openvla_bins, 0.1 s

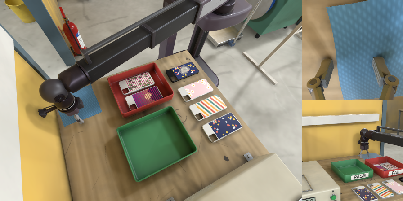R -299 62 621, -4 46 89, -44 -80 40, 52. Camera 592, 4 -48 -88

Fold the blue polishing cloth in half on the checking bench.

128 128 128 128 128 128 158
